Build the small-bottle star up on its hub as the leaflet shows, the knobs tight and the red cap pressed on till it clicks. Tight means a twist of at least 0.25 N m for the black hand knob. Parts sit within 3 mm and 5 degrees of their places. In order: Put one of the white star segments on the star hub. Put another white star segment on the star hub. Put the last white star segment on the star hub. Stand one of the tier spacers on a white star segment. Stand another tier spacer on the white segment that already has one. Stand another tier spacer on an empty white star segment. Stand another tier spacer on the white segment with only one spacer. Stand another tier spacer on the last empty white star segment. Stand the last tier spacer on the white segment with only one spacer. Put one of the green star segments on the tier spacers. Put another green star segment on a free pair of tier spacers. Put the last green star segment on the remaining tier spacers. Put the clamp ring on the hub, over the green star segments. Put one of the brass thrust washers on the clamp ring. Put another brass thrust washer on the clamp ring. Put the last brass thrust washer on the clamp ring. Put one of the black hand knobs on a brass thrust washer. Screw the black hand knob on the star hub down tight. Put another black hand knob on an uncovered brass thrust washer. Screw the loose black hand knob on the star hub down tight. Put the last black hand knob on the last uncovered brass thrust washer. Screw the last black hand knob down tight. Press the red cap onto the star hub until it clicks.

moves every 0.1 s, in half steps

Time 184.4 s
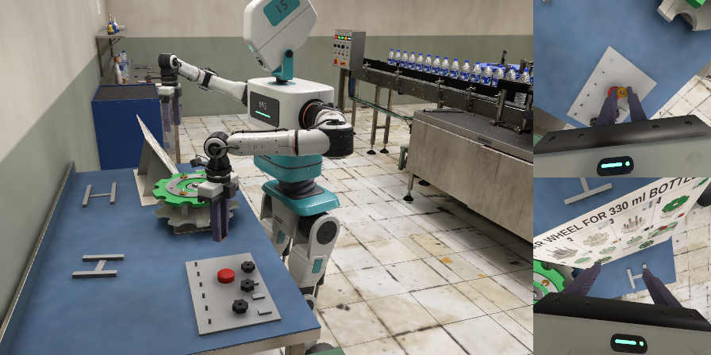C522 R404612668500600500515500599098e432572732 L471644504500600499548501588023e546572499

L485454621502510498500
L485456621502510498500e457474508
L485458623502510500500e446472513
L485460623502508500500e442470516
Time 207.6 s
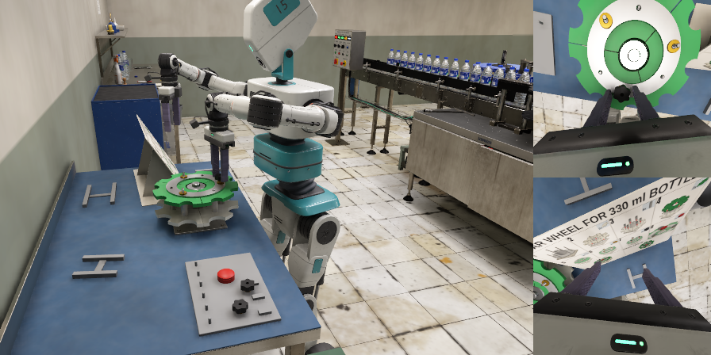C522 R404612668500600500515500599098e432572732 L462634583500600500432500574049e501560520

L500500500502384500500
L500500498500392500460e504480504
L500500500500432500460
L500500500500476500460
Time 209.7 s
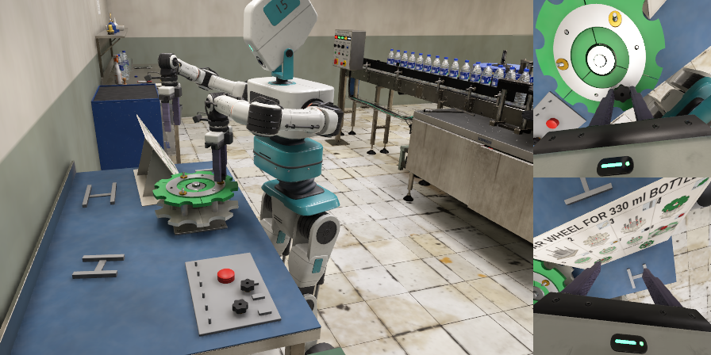C522 R404612668500600500515500599098e432571732 L462634583500600500539500592037e501564519

L500500502500616500500e498510500
L500500502500616500500
L500500502500616500500
L500500502500616500500
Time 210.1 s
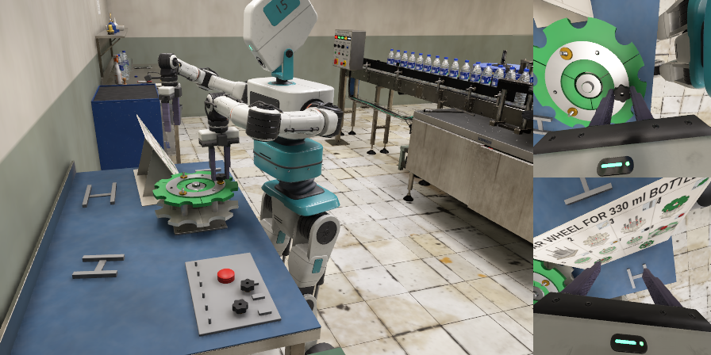C522 R404612668500600500515500599098e432572732 L462634583500600500595500530037e500567518

L500500502500616500500
L500500502500616500500e498508500
L500500502500618500500
L500500502500618500500
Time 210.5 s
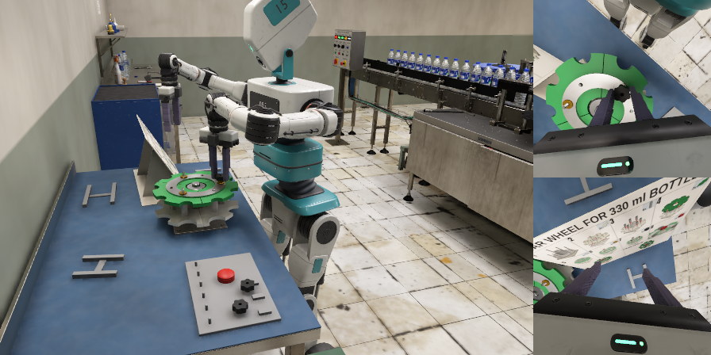C522 R404612668500600500514500599098e432571732 L462634583500600500584500445037e500570518

L500498502500616500500
L500498502500616500500e500508498
L500498502500616500500
L500498502500616500500
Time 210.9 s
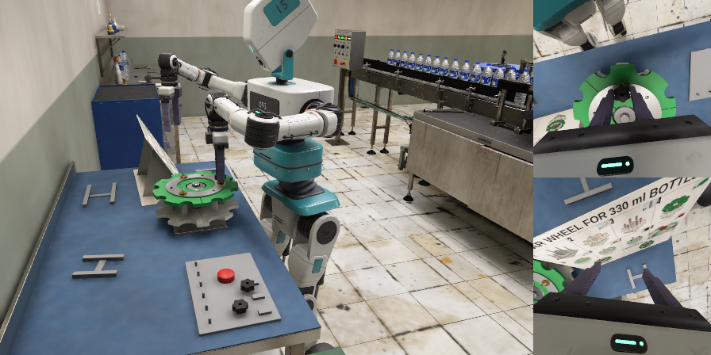C522 R404612668500600500515500599098e432572732 L462634583500600500512500401037e499573518

L500498502500616500500e498506502
L500498502500616500500
L500498502500608500514
L500498502500568500512
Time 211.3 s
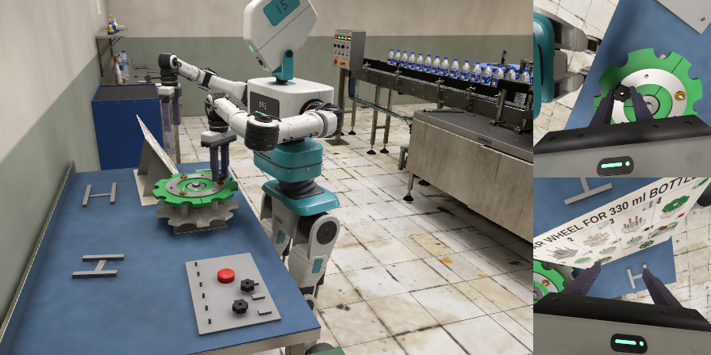C522 R404612668500600500515500599098e432572732 L462634583500600500442500418037e499575518

L500498502500524500500
hold
hold
hold
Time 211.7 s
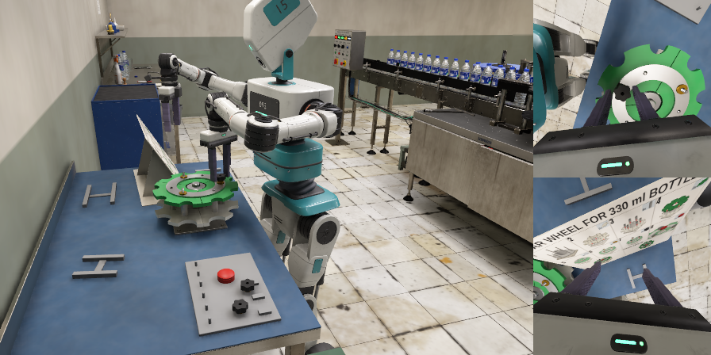C522 R404612668500600500515500599098e432572732 L462634583500600500434500425049e499575518

L500502498500492498500
L500502498500452498500
L500500500500408500500e500488502
L500500500500388500500
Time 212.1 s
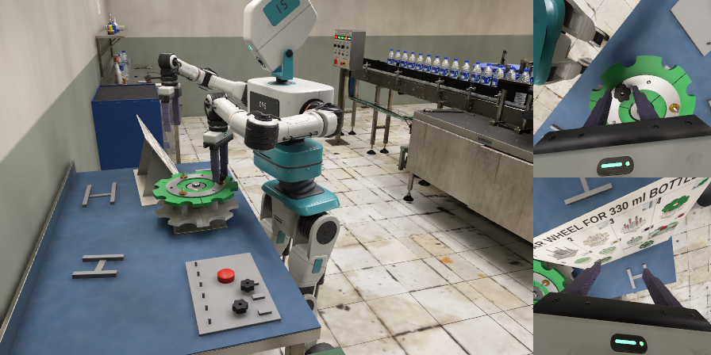C522 R404611668500600500515500599098e432571732 L462634583500600500474500403049e499574518

L500500500500384500500
L500500500500384500500e502486500
L500500500500384500500
L500500500500384500500
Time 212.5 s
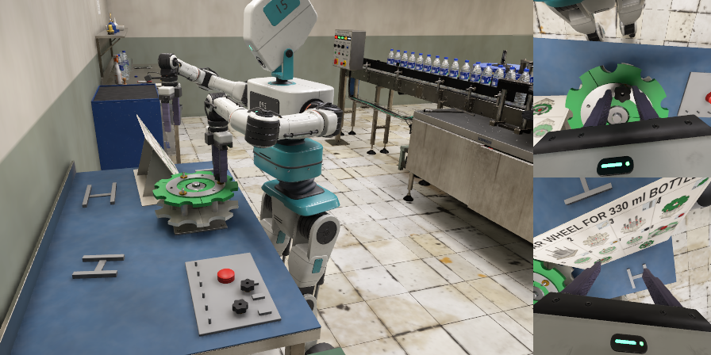C522 R404612668500600500515500599098e432571732 L462634583500600500548500412049e499572518

L500500500500384500500
L500500500500384500500e500486504
L500500500500384498500
L500500500500386500500
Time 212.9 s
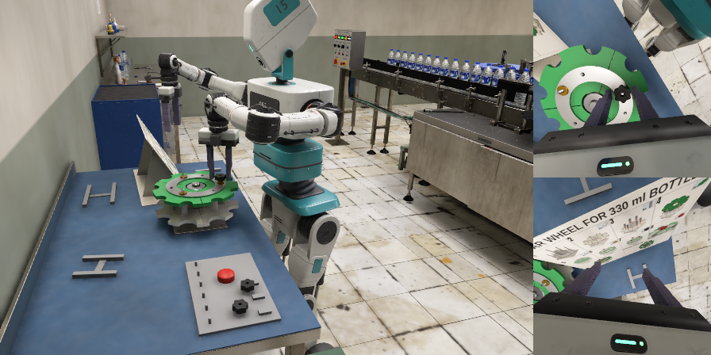C522 R404612668500600500515500599098e432572732 L462634583500600500600500491049e500570518

L500500500500386500500
L500500500500384500500e502482502
L500500500500384498500
L500498500500384498500
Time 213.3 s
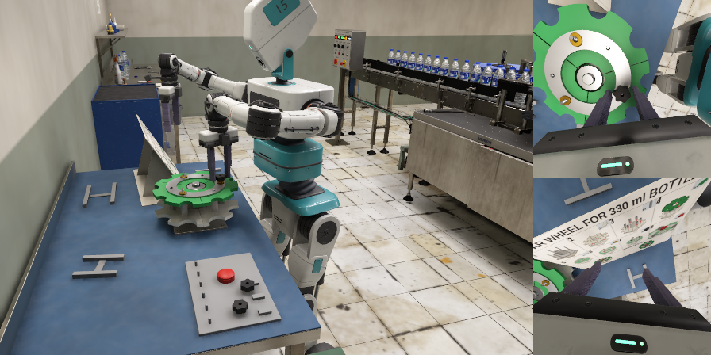C522 R404612668500600500515500599098e432572732 L462634583500600500571500570049e500567518

L500500500500384500500
L500500500500384500500e504482500
L500500500500384500500
L500500500500384500500
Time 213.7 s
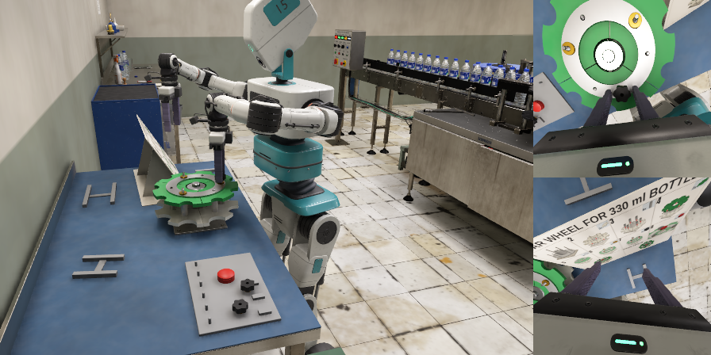C522 R404612668500600500515500599098e432571732 L462634583500600500491500600049e501563519

L500500500500384500500e504480502
L500500500500384500500
L500500500500384500500
L502500500500384500500
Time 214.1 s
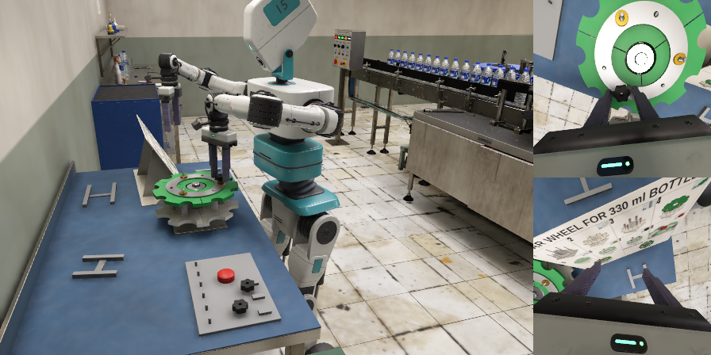C522 R404612668500600500515500599098e432572732 L462634583500600500425500566049e501560520

L500500498500392500460e506480501
L500500500502434500460
L500500500502476500460
L500500500
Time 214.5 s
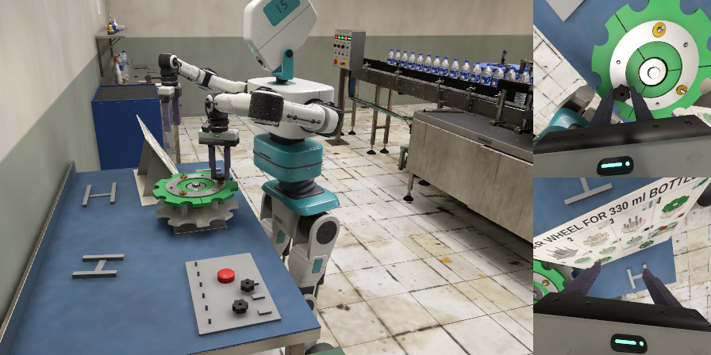C522 R404612668500600500515500599098e432571732 L462634583500600500402500520037e502557520

L500500500500500500490
L500500500500502500490
L500500500500502500490
hold
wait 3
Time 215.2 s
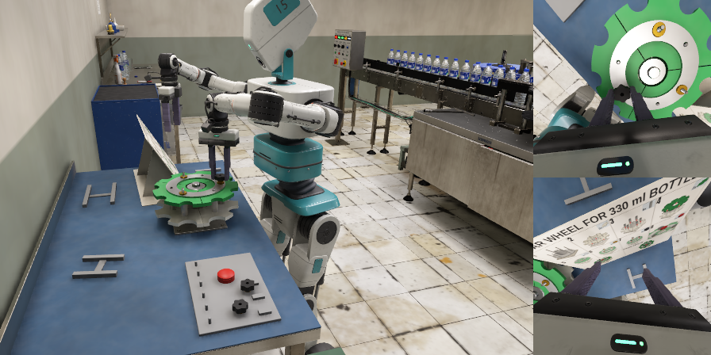C522 R404612668500600500515500599098e432571732 L462634583500600500402500520037e502557520

L500500500500548500500
L500500500500596500500
L500500500500614500500e496516498
L500500500500616500500
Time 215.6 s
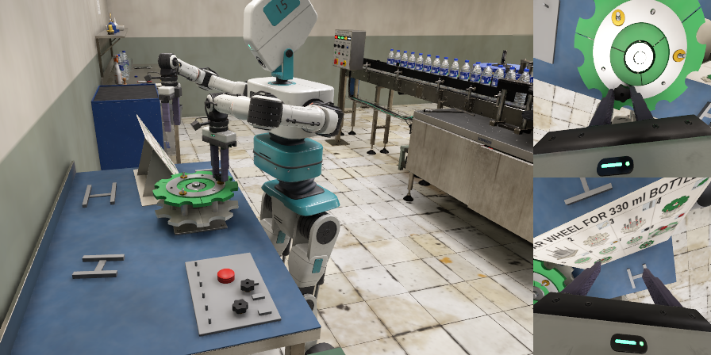C522 R404612668500600500515500599098e432571732 L462634583500600500428500570037e501560519

L500500500500616500500
L500500500500616500500
L500500502500616500500e498512498
L500500502500616500500
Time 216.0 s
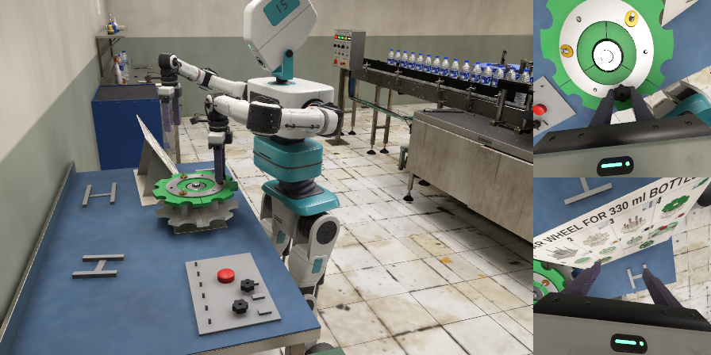C522 R404612668500600500515500599098e432571732 L462634583500600500518500598037e501564519

L500500502500616500500
L500500502500616500500e498512498
L500500502500616500500
L500500502502616500500
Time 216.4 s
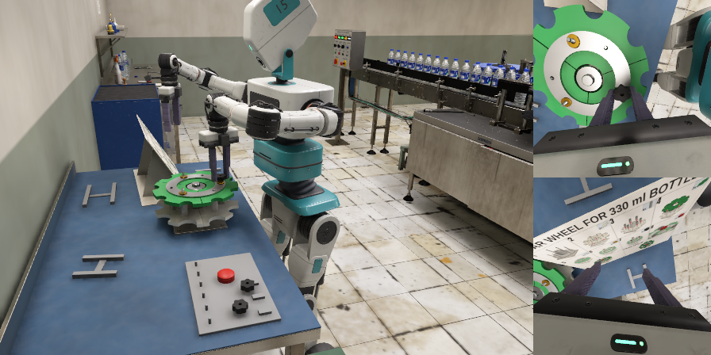C522 R404611668500600500515500599098e432571732 L462634583500600500587500549037e500567518

L500500502502616500500
L500500502500616500500e498508500
L500500502500616500500
L500500502500616500500
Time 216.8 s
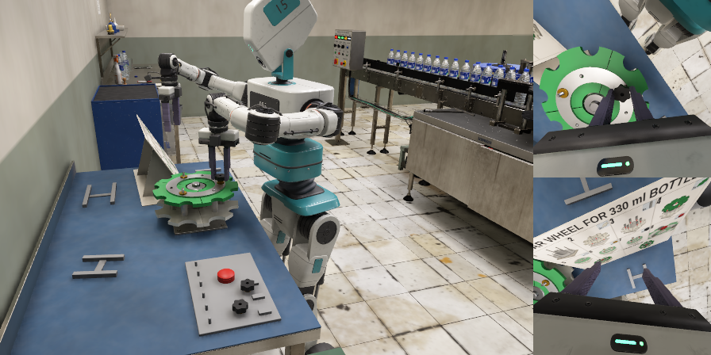C522 R404611668500600500514500599098e432571732 L462634583500600500597500475036e500570518

L500500502500616500500
L500500502500616500500e500508498
L500500502500616500500
L500500502500616500500
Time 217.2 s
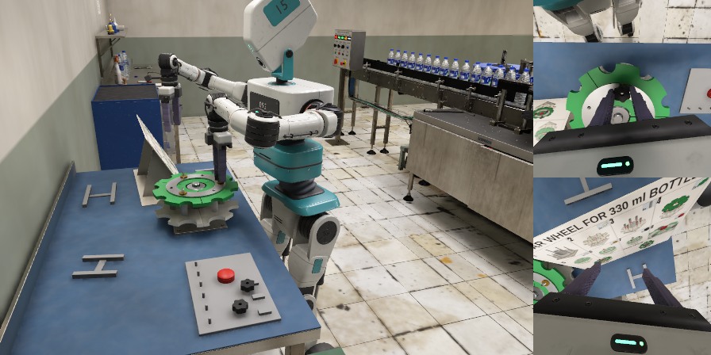C522 R404612668500600500515500599098e432572732 L462634583500600500534500406036e499572518

L500500502500616500500
L500500502500616500500e498504502
L500500502500616500500
L500500502500608500514
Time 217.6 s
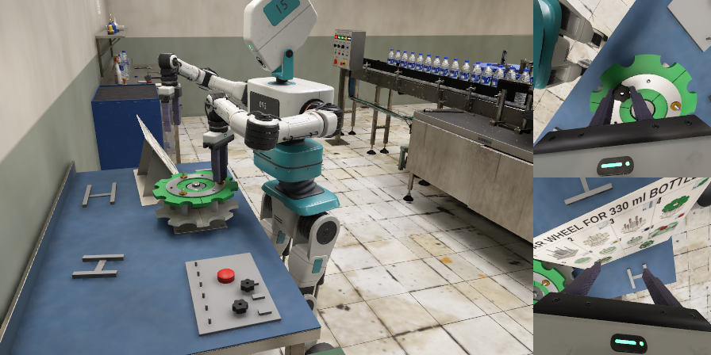C522 R404611668500600500515500599098e432571732 L462635583500600500450500413036e499574518

L500500502500568500513
L500500502500524500500
hold
L500500500
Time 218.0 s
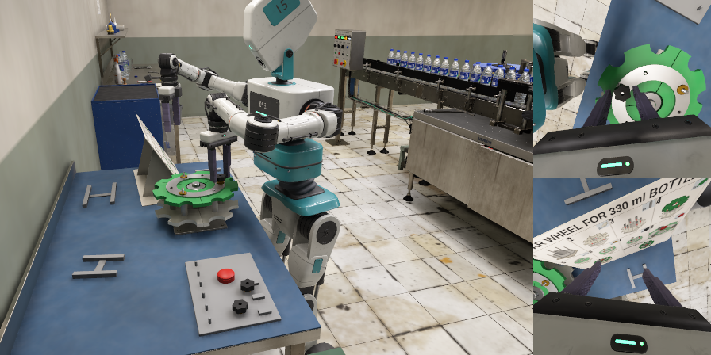C522 R404612668500600500515500599098e432572732 L462634583500600500434500425049e499575518

hold
L500500498500492500500
L500500500500450500500
L500500500500406500500e500488502
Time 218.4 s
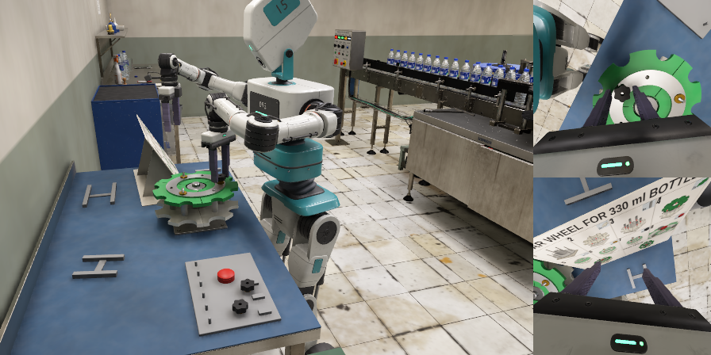C522 R404612668500600500515500599098e432572732 L462635583500600500455500411049e499575518

L500500500500386500500
L500498500500382500500
L500500500500382500500
L500500500500382500500e502484500
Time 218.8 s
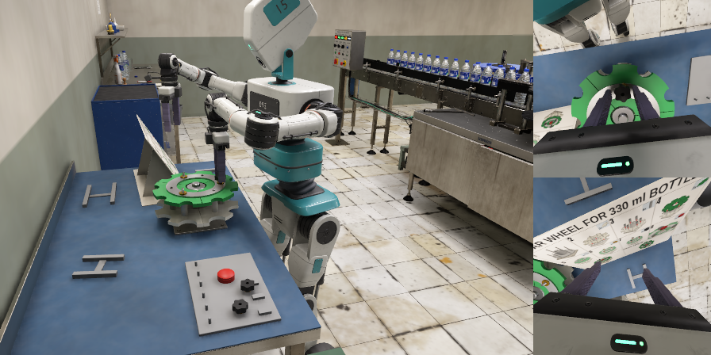C522 R404612668500600500515500599098e432571732 L462634583500600500540500409049e499573518

L500500500500382500500
L500500500500384500500
L502502498500384500500
L500500500500382500500e502486500
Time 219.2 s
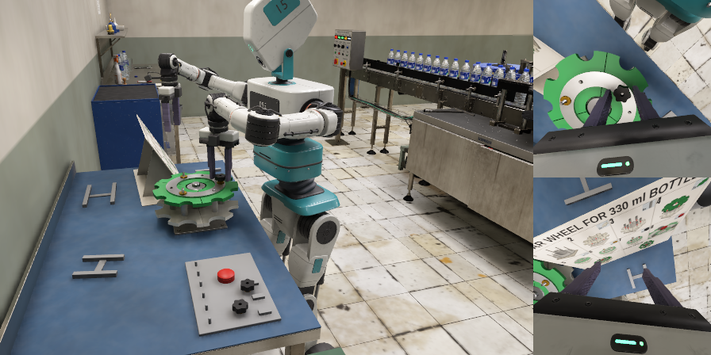C522 R404612668500600500515500599098e432571732 L462635583500600500596500473049e500571518

L500500500500382500500
L500498500500382500500
L500500500500382498500e502488500
L500500500500382500500
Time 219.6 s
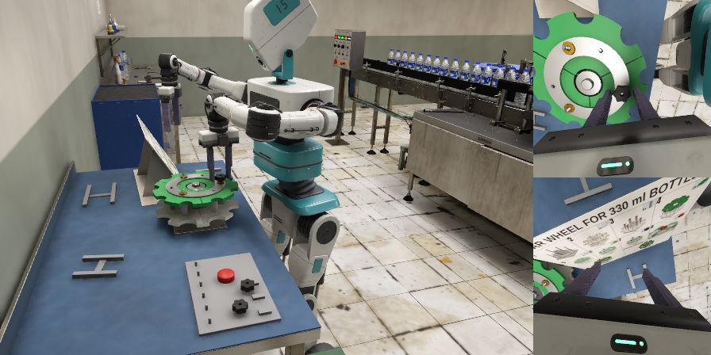C522 R404612668500600500515500599098e432571732 L462635583500600500582500558049e500568518

L500500500500382500500
L500500500500382500500e502484502
L500500500500382500500
L500500500500382500500
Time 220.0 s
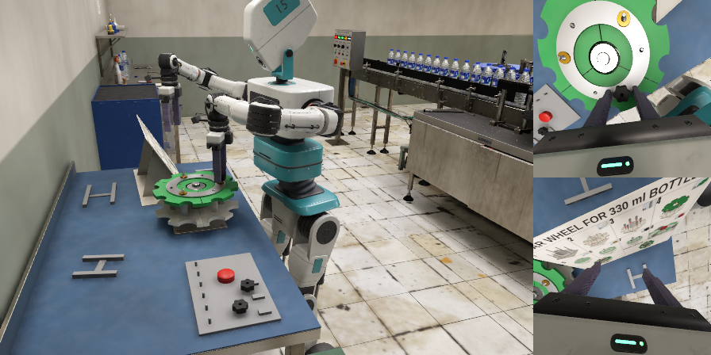C522 R404612668500600500515500599098e432571732 L462634583500600500506500600049e500564519

L500500500500384500500e504482500
L500500500500384500500
L500500500502382500500
L500500500502390500460e504482504
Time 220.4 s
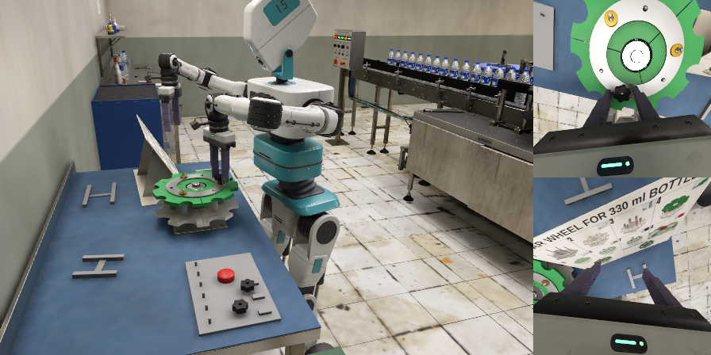C522 R404612668500600500515500599098e432571732 L462635583500600500427500569049e501561519

L500500500500432500460
L500500500500476500460
L500500500500496500463
hold
hold
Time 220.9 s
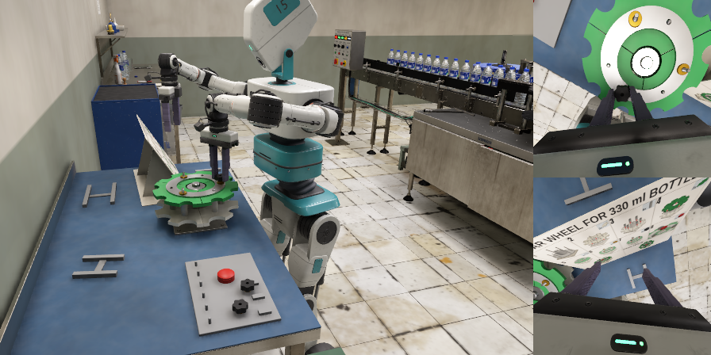C522 R404612668500600500515500599098e432571732 L462635583500600500415500553035e501559520

hold
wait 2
L500500500500548500500
L500500500500594500500
L500500500500610500500
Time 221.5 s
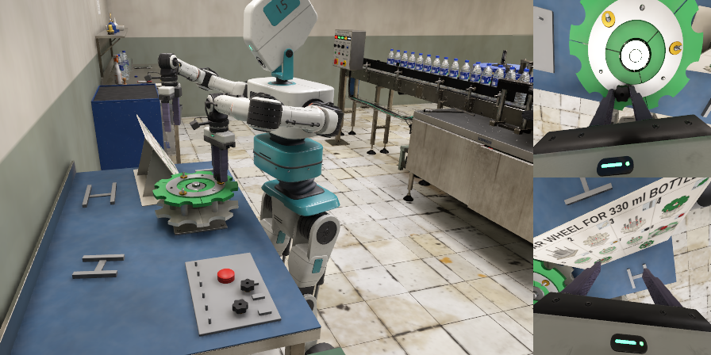C522 R404612668500600500515500599098e432571732 L462635583500600500446500584035e501561519

L500500502500612500500e496514500
L500500502500614500500
L500500502500614500500
L500500502500612500500
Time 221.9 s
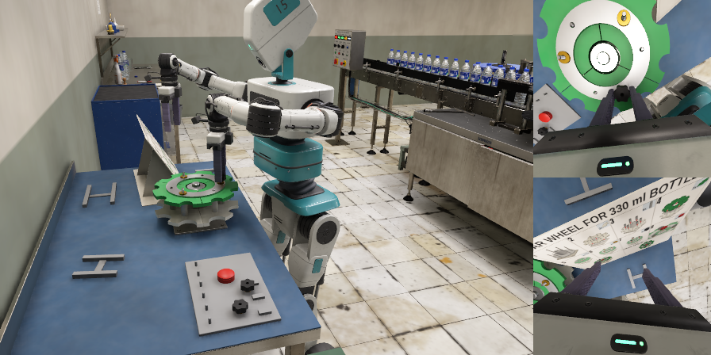C522 R404612668500600500514500599098e432571732 L462635583500600500528500596035e500565519

L500500502500612500500e498510500
L500500502500612500500
L500500502500612500500
L500500502500614500500
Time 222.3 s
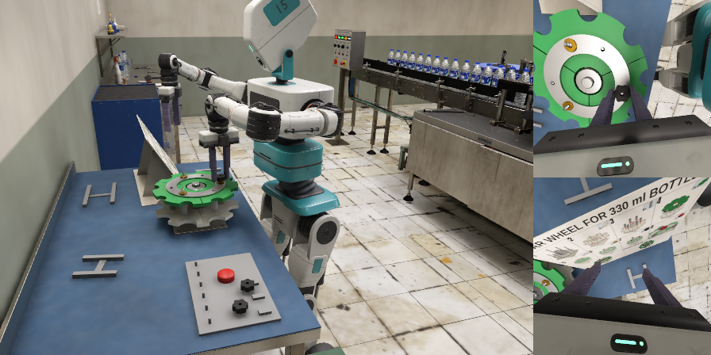C522 R404612668500600500515500599098e432572732 L462635583500600500590500543035e500568518

L500500502500614500500e498510500
L500500502500612500500
L500500502500612500500
L500500502500612500500e496508504
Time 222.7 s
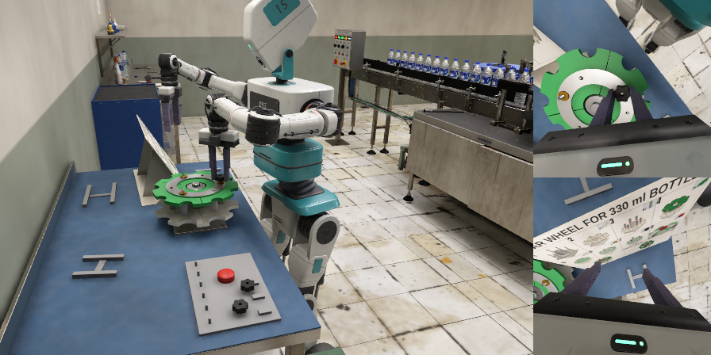C522 R404612668500600500515500599098e432571732 L462635583500600500596500471035e500571518

L500500502500614500500
L500500502500614500500
L500500502500612500500
L500500502500612500500e498504502
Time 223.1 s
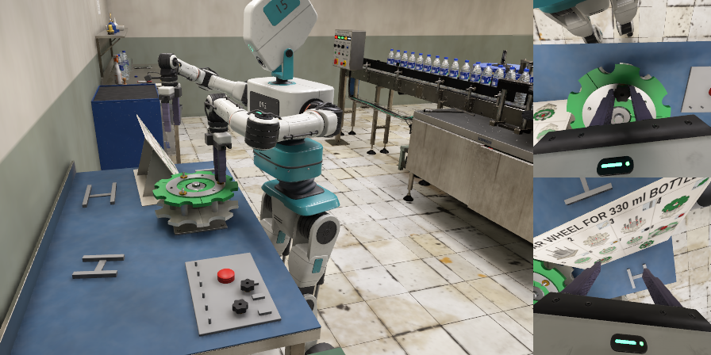C522 R404612668500600500514500599098e432571732 L462635583500600500541500409035e499573518

L500500502500612500500
L500500502500604500500
L500500502500590500500
L500498502500572500500
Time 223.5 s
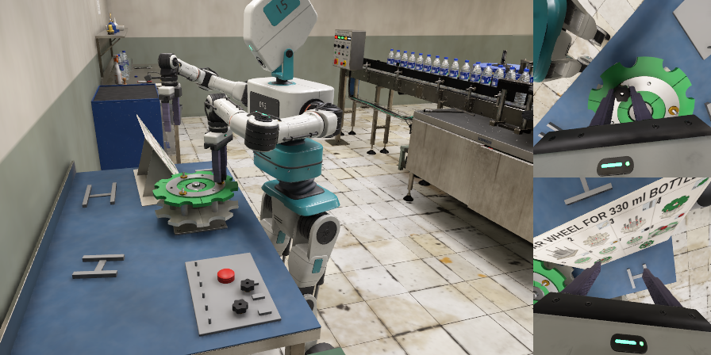C522 R404612668500600500515500599098e432572732 L462635583500600500462500408035e499575518

L500498502500556500500
L500498502500538500500
L500498502500526500500
hold
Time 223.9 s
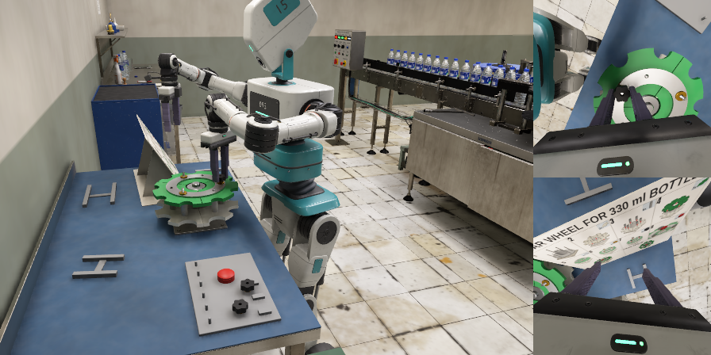C522 R404612668500600500515500599098e432572732 L462635583500600500441500419035e499576518

L500498502500508500500
hold
hold
L500498502500504500516
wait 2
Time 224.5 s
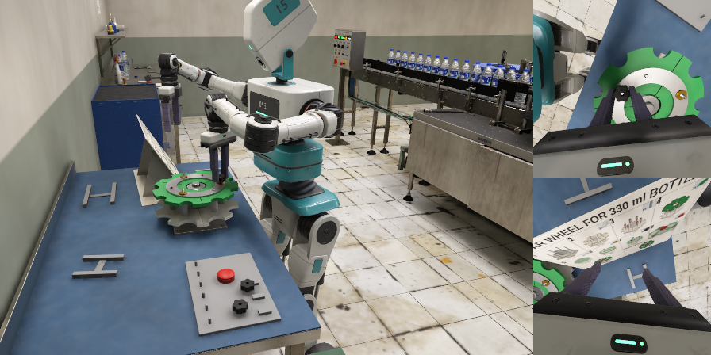C522 R404612668500600500514500599098e432572732 L462635583500600500440500420035e499576518

hold
hold
L500502498
L500498498
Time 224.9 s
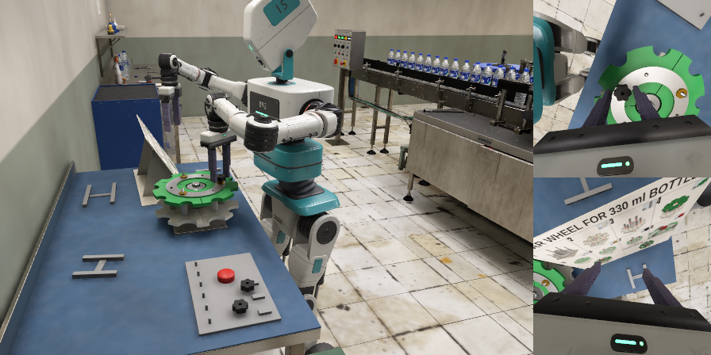C522 R404612668500600500515500599098e432571732 L462635583500600500439500421051e499576519

L502482496e504486496
L503464490500494500500e509474495
L509454469500472500500e526472481
L514454445500448500500e546474467
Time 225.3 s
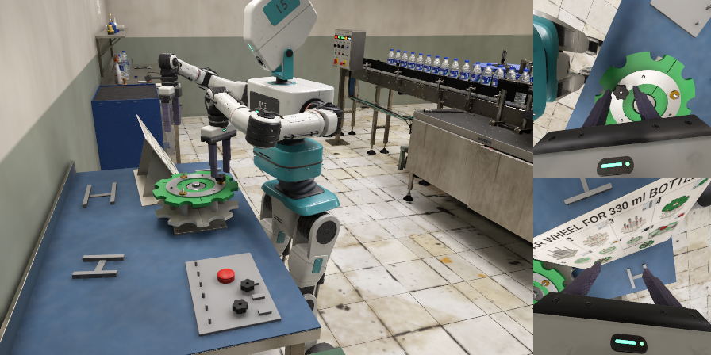C522 R404612668500600500515500599098e432571732 L463628580500600500446500416051e501571517

L519468432500428500500
L522486426500416500500
L523498418500412500500
L523506410500412498500
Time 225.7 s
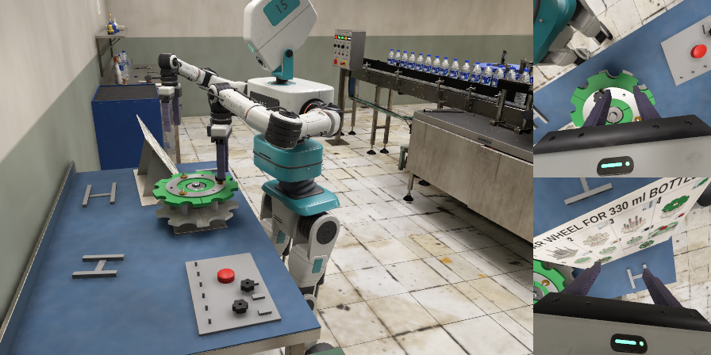C522 R404612668500600500515500599098e432571732 L467624566499600500495500400051e515570507

L526516402500412498500e584506465
L529522396498410500500e590506469
L531526393498410500500e591510475
L531530391500412498500
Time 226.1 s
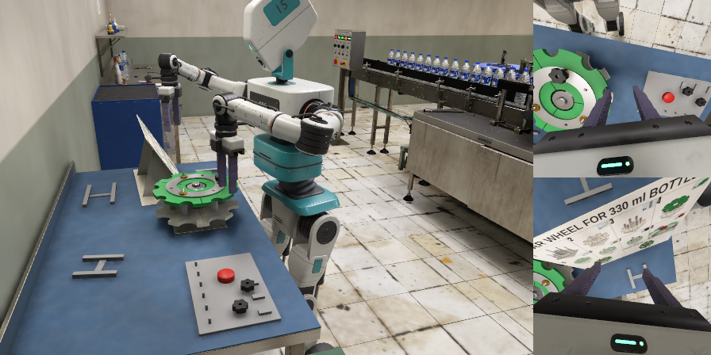C522 R404612668500600500515500599098e432572732 L473627544500600500558500419051e535572500

L530534388500412500500
L532538389498412500500
L532540389498412498500
L529542390498412498500
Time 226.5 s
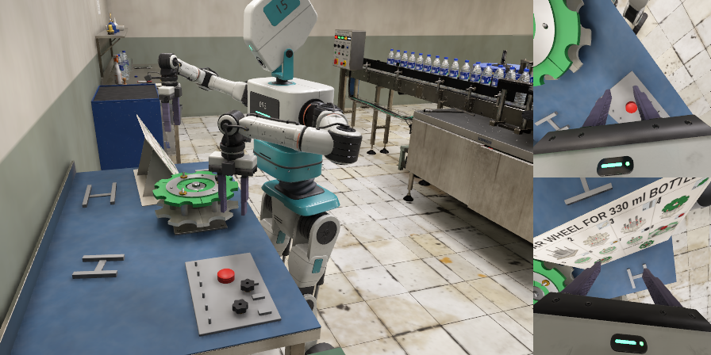C522 R404612668500600500515500599098e432572732 L479635520500600501596500473051e552576498

L529546394498412500500
L528546400498412500500
L526544406498412500500e528506501
L523542412498412500500e520502502
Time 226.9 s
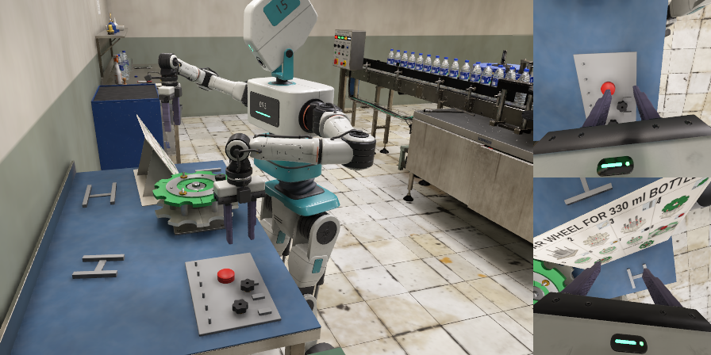C522 R404611668500600500515500599098e432571732 L486646495500600501588499547051e561579499

L520542420498416500500
L520546428498424500500
L516544441498448500500
L513538457498472500500
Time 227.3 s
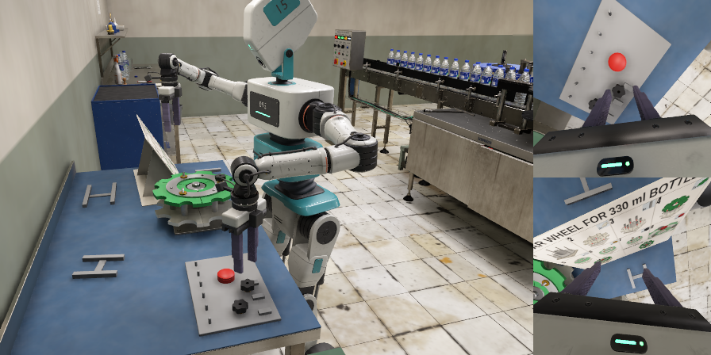C522 R404612668500600500515500599098e432571732 L491656479500600501551499586051e562582499

L506528477498488500500
L501520492
hold
L500502502
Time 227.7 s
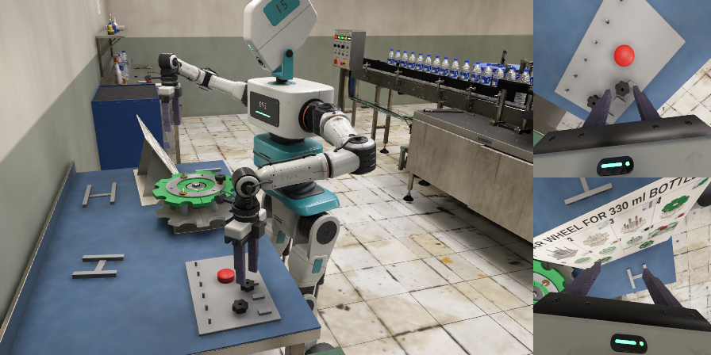C522 R404612668500600500515500599098e432571732 L491660476501600500546500589051e561583499

hold
L500500500
hold
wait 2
L500514500
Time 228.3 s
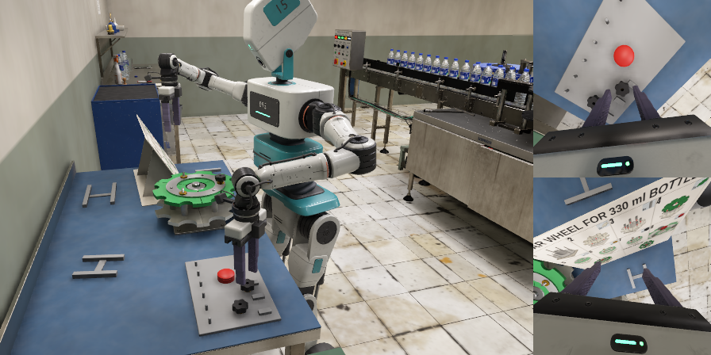C522 R404612668500600500515500599098e432571732 L491660476500600500547500588051e562583499

L502530500
L502534500
L500530498500500502500
L500522500
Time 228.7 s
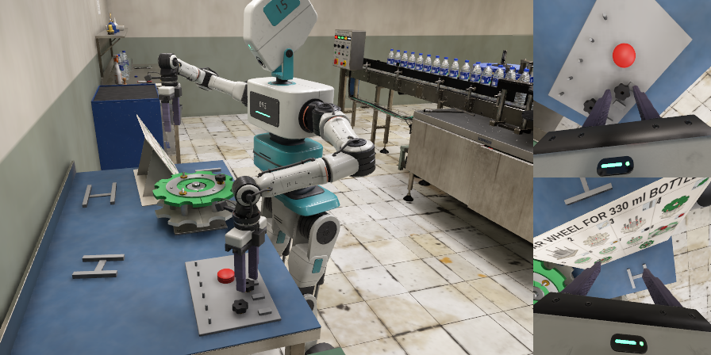C522 R404612668500600500515500599098e432571732 L492667476500600500547500588051e561585499

L500514500500500500460
L500506500500502500460
L500502500500500500460
hold
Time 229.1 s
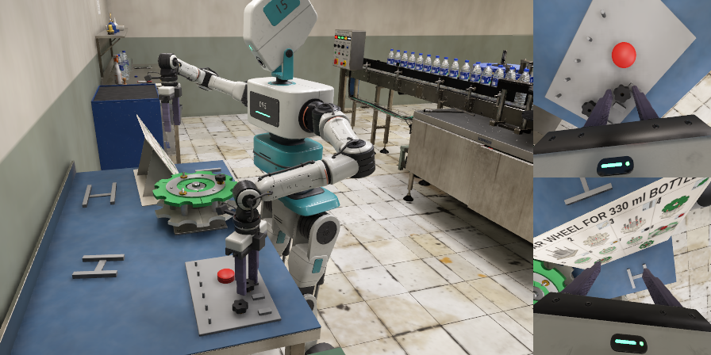C522 R404612668500600500515500599098e432571732 L492669476500600500547500588037e561585499

L500498500500500500463
hold
hold
hold
L498484504
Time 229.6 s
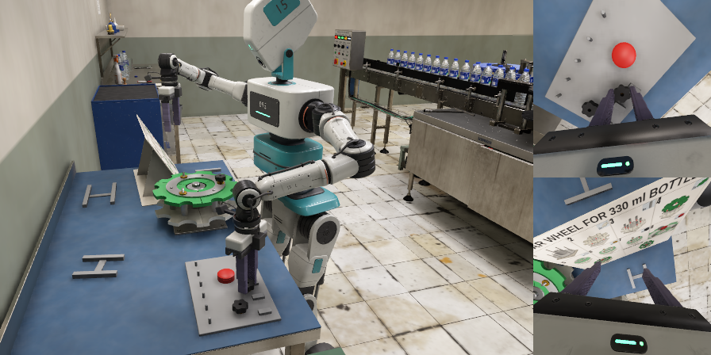C522 R404612668500600500515500599098e432571732 L492669476500600500547500588037e561585499

L493464511500496500500
L480448534500480500500
L468440559500462500500e490480497
L455438582500446500500
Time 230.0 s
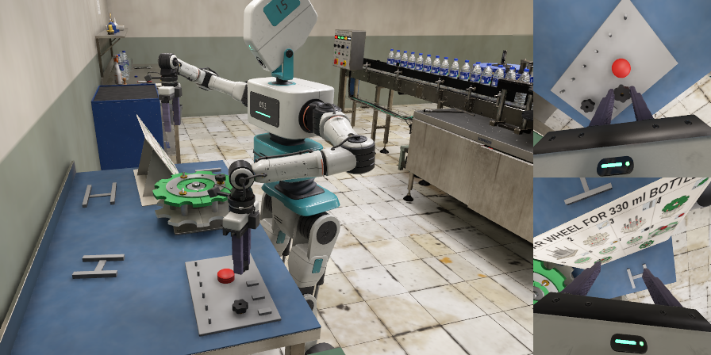C522 R404612668500600500515500599098e432572732 L486657485499600499528501596037e561582499

L448438597502434500500
L443444605502430498500
L443448607502434498500
L442452609502438500500e427482503
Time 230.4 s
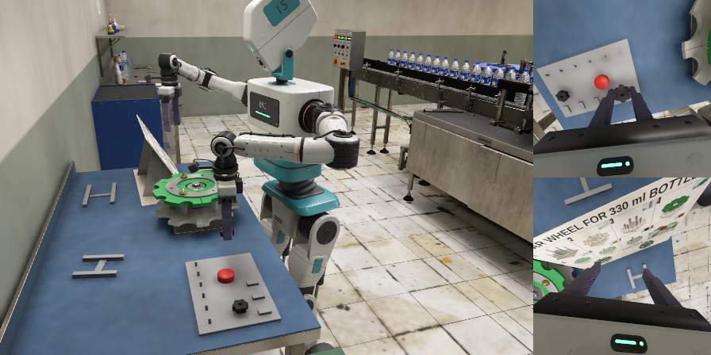C522 R404612668500600500515500599098e432572732 L474645508500600499479501598036e550580498

L440454608502440500500e421476506
L440456608502442500500
L440458610502444500500
L440462610502444500500
